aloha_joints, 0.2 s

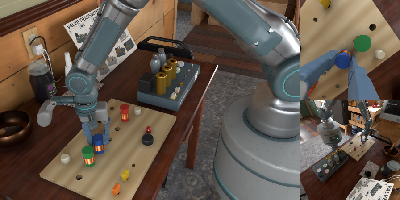R joints -34 46 102 0 32 81, 496 308 66, 1 0 -100, 74 68 0, 33. Torso joints 184. Camera -32 693 696, 48 -64 -59, -80 -60 0
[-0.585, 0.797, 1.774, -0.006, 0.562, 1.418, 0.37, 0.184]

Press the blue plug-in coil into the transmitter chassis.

[-0.586, 0.798, 1.772, -0.006, 0.565, 1.419, 0.00, 0.184]
